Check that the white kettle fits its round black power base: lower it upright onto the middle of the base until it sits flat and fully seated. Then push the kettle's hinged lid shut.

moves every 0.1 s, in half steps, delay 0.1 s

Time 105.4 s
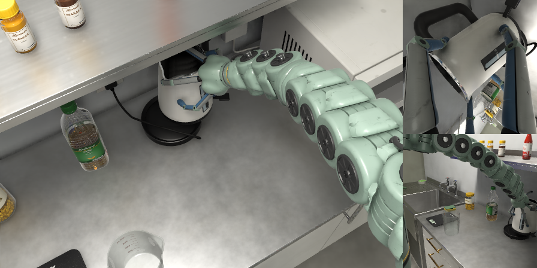C558 R484721429441564549445513417119t500418691i603466689m536550691r469543691l381461682e545639351

R502494502m478467495r517470493
R502498504m478467495r517470493
R500506504m478467495r516470493
R500514502m478467495r516470493
R496520496m478467495r516470493
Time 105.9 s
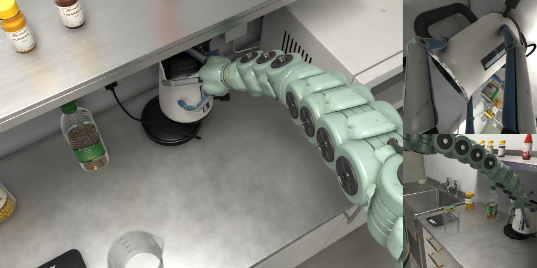C558 R484723429441564549445513417119t500418691i603466689m536550691r469543691l381461682e545640351

R487520491m478467495r516470493
R476512487m478467495r516470493
R468502486m479467495r516470493
R468494486m478467495r516470493
R468494484m479467495r516470493
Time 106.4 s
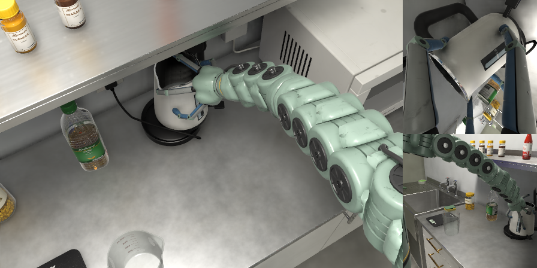C558 R479728426441564550445513418119t500418691i603466689m536550691r469543691l381461682e542645349

R472494485m479467495r516470493
R479496488m479467495r516470493
R487494493m479467495r516470493
R489494495m479467495r516470493
R494492499m479467495r516470493
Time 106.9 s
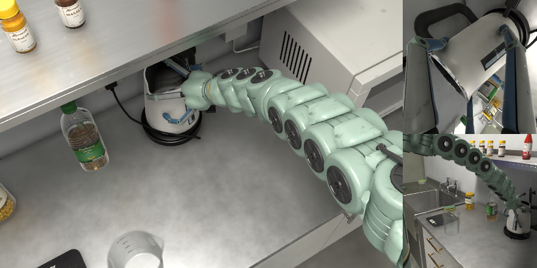C558 R474728423441564550445513418119t500418691i603466689m536550691r469543691l381461682e538644348

R496492500m479467495r516470493
Rm479467495r515470493
Rm479467495r515469493
Rm479467495r515469493
Rm479467495r515469493
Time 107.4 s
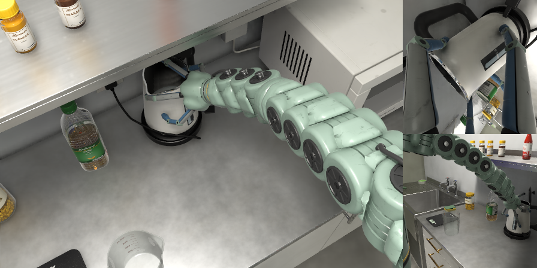C558 R473728423441564549445513417119t500418691i603466689m536550691r469543691l381461682e538644347

R498494502502500502500m479467495r515469493
R498498504m479467495r515469493
R498504502m479467495r515469493
R500510502m479467495r515469493
R500510504m479467495r515469493
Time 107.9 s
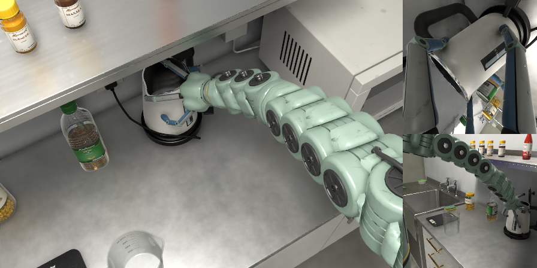C558 R473729423441564549445512417119t500418691i603466689m536550691r469543691l381461682e537646347

R500506504m479467495r515469493
Rm479467495r515469493
R500502504m479467495r515469493
Rm479467495r514469493
Rm479467495r514469493
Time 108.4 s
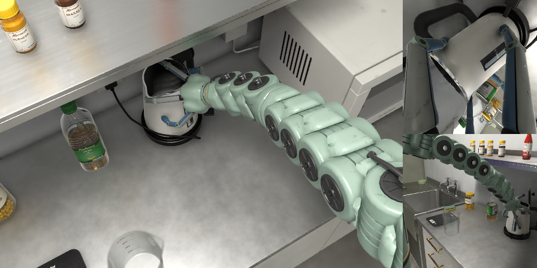C558 R473731423441564549445513417119t500418691i603466689m536550691r469543691l381461682e537648346

Rm479467495r514469493
Rm479467495r514469493
Rm480467495r514469493
R502494498m480467495r514468493
Rm480467495r514468493
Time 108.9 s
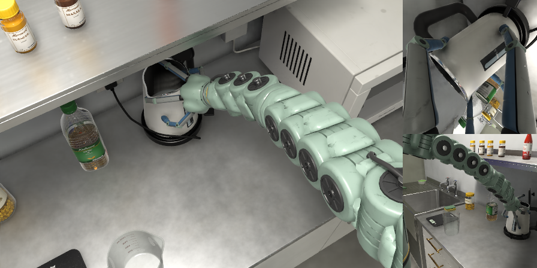C558 R473731423441564549445513417119t500418691i603466689m536550691r469543691l381461682e537648346

Rm480467495r514468493
Rm480467495r514468493
R502494498m480467495r514468493
Rm480467495r514468493
Rm480467495r514468493
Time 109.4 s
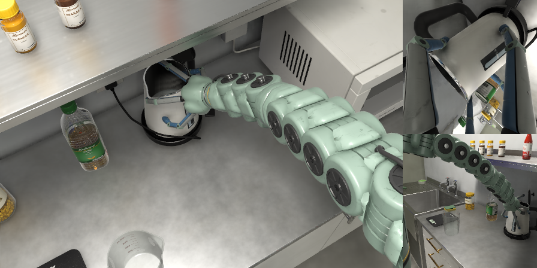C558 R474731422441564549445513418119t500418691i603466689m536550691r469543691l381461682e538646347

Rm480467495r513468493
Rm480467495r513468493
R502492498m480467495r513468493
Rm480467495r513468493
R502494500m480467495r513468493
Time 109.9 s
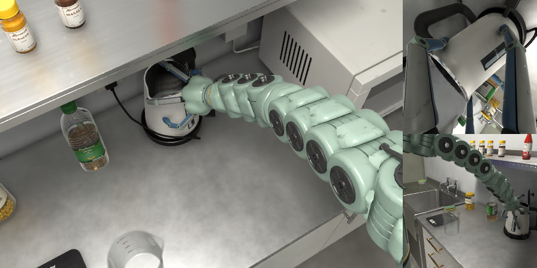C558 R474730421441564549445513418118t500418691i603466689m536550691r469543691l381461682e539645347

Rm480467495r513468493
R498500502500500500500t500548499m482470496r514473494
R493502509t500521502m492486500r505487499
R489508513500500500500t500499500m500501500r500501500
R493510513
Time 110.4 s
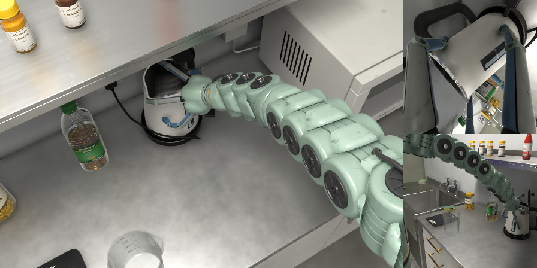C558 R473731422441564549445512417120t500417691i603466690m536550691r469543691l381461682e538647347

R499508508t500499500m501502500r499501500
Rm501502500r499502500
Rt500497500m502502500r498503500
Rt500498500i512496494m506508500r491513500l491497493
Rt500497500i520493488m510513500r486519500l490497492
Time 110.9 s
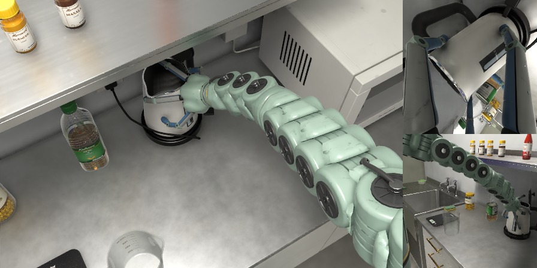C558 R473732423441564549445512417128t500413690i604466689m539554691r466547691l381461681e537651346

Rt500495501i520494488m510514500r486519500l490497492
Rt500489501i518494487m509513500r489516500l489496490
Rt500489501i515495488m509512500r490513500l491497492
Rt500494500i511496491m508512500r491512500
Rt500498500l497499498
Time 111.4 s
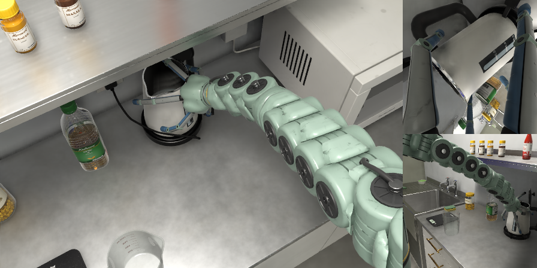C558 R473732423440564549445512417180t500400691i634456669m555576691r445576692l364456667e537651346

Ri502499498
hold
Rt500501500l499500499
Rl497499497
hold
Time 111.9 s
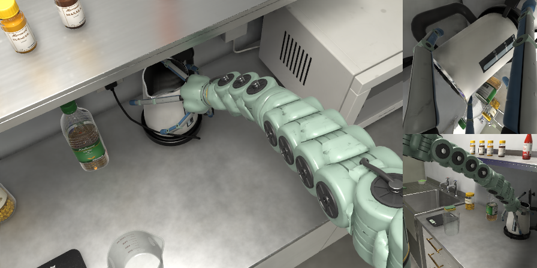C558 R473732423440564549445512417182t500400691i637456667m559581691r441581692l364456668e537651346

R500498500
hold
hold
R502500498
R504500496
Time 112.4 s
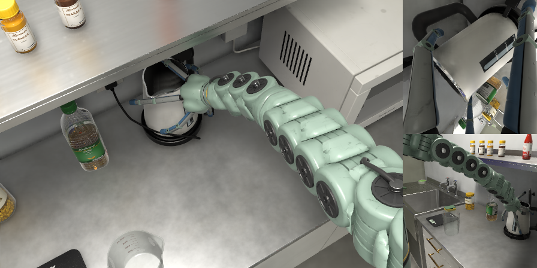C558 R473732423440564549445512417182t500400691i637456667m559581691r441581692l363456667e537650346

R507500493
R515502488
R522500483
R532498478e515464504
R543498471
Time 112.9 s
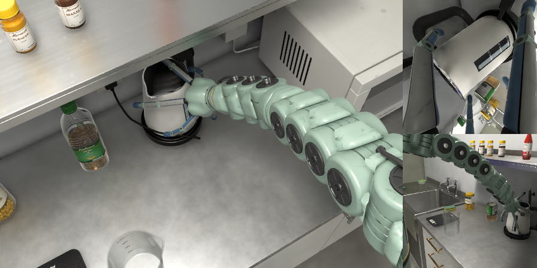C558 R476732421440563549445512418182t500400691i637456667m559581691r441581692l363456667e539647347

R546498461
R550492458500498498500
R544494461
R527492473498496496500
R514498482
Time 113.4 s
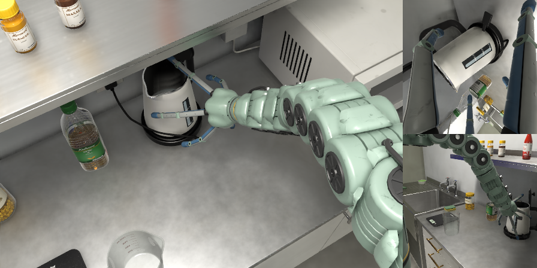C558 R488730412441563550445514418182t500400691i637456667m559581691r441581692l363456667e543637345

hold
R502500498
hold
hold
hold
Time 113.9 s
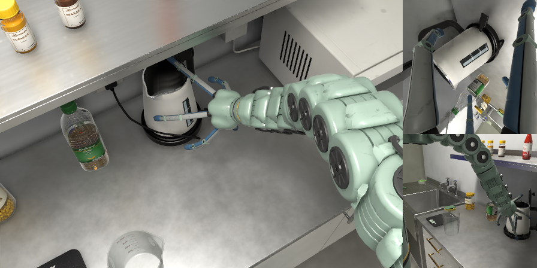C558 R489730410441564549446513417182t500400691i637456667m559581691r441581692l363456667e544635346

hold
R500502498
R502502496
hold
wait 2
R502488502502500502500
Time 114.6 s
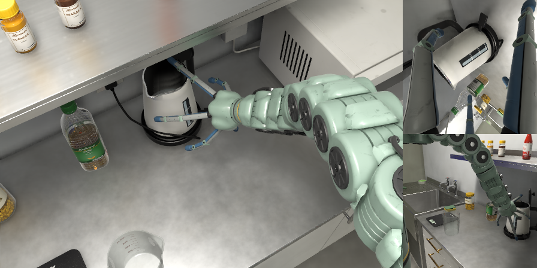C558 R489731410441564549446513417182t500400691i637456667m559581691r441581692l363456667e544635345

R505472506505500506500
R509450509505500507500
R512432515507502511500
R508416521510500513500
R501416526512500513500
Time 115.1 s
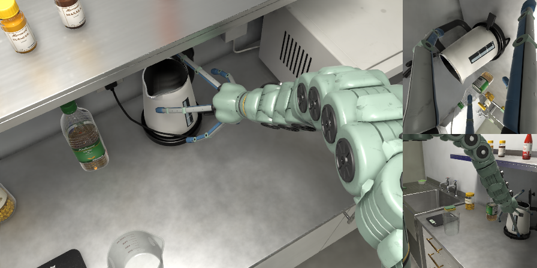C558 R491721412438559552444514418182t500400691i637456667m559581691r441581692l363456667e548629345

R482428534509500511500
R458448535505500509500
R436470525503500506500
R426484506502500502500
R432494466
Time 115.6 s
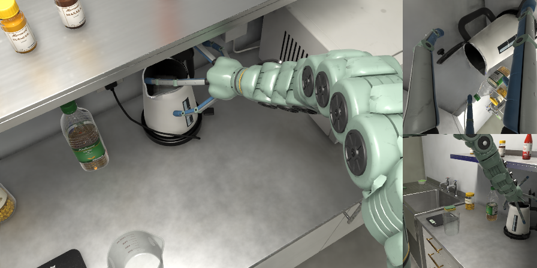C558 R484704420434550555443514419182t500400691i637456667m559581691r441581692l363456667e546622346

R446502434
R457520426
R463540438
R473552455
R484550468
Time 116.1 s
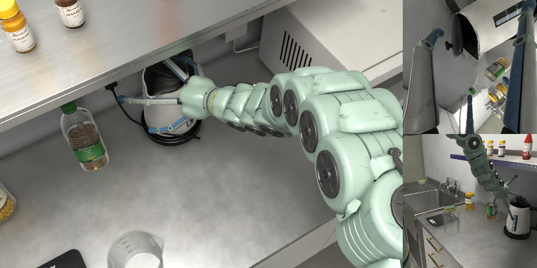C558 R470707406434550556443515419182t500400691i637456667m559581691r441581692l363456667e534623338

R491544477
R492534487
R495526493
R497518494
hold
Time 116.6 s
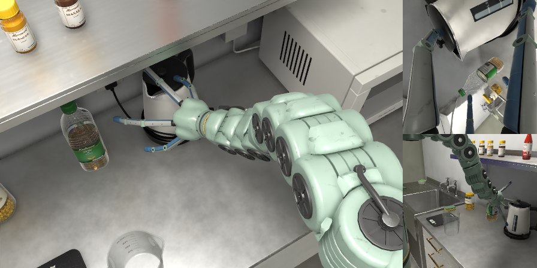C558 R467718401434550556443515419182t500400691i637456667m559581691r441581692l363456667e529632334

hold
Rt500502501
R502506498t500502501
Rt500502501
R504500496t500503501
R507488493
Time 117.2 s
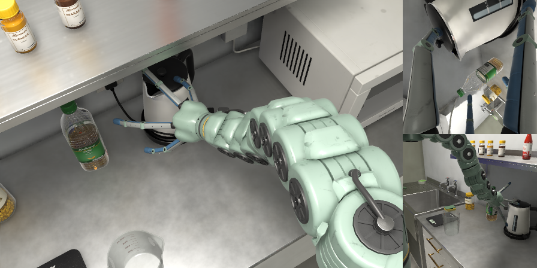C558 R467718401434549556444517419182t500398691i637456667m559581691r441581692l363456667e529633334

R522476481
R541466469
R556462457t500499500
R564470446
R568476442
